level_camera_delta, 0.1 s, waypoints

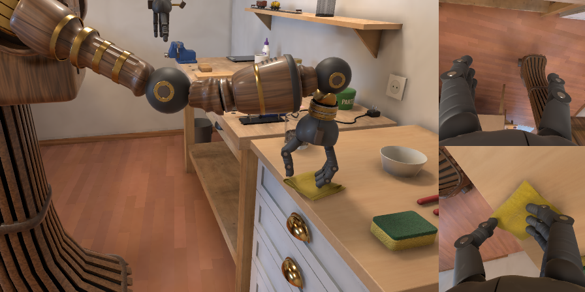R 206 388 717, -12 99 2, 97 12 -20, 50, tips 0 -35 145, 23 33 147, 0 33 146, -23 33 147. L -224 163 1462, 0 100 0, 25 0 -97, 126, tips 0 76 145, 23 -74 147, 0 -74 147, -23 -74 147. Camera 1315, 1 41 91, 100 -1 0

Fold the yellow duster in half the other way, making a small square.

R500502500500500500501t500499501i500500500m500500500r500500500 L500501500
